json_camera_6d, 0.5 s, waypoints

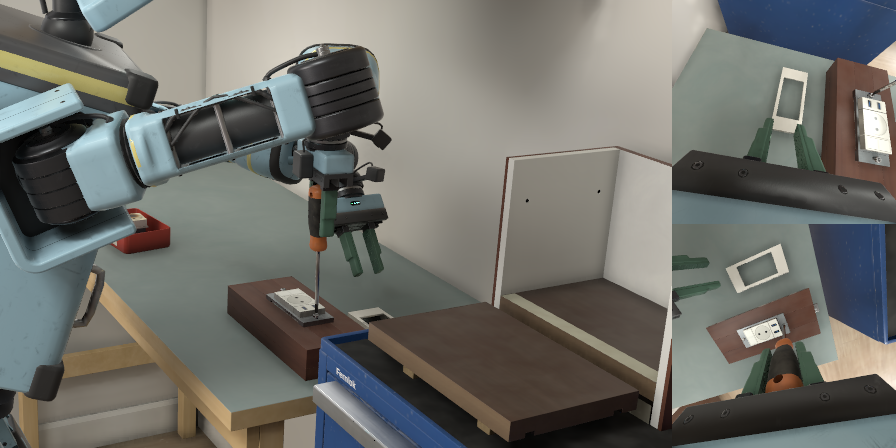R -22 1 1682, -5 95 30, 38 30 -88, 33. L 52 72 1876, 27 92 -29, -87 11 -48, 30. Base. Camera 728, 5 -95 -31
{"right": {"position": [-0.022, 0.001, 1.682], "rotation": [0.923, -0.067, 0.379, 0.381, 0.298, -0.875], "gripper": 0.033}, "left": {"position": [0.052, 0.072, 1.876], "rotation": [0.404, -0.384, -0.830, -0.873, 0.110, -0.476], "gripper": 0.030}, "base": [0.000, 0.000, 0.000]}

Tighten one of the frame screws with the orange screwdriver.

{"right": {"position": [-0.024, 0.000, 1.683], "rotation": [-0.013, -0.298, 0.955, 0.999, 0.043, 0.027], "gripper": 0.000}, "left": {"position": [0.052, 0.073, 1.876], "rotation": [0.405, -0.384, -0.830, -0.873, 0.109, -0.476], "gripper": 0.030}, "base": [0.000, 0.000, 0.000]}
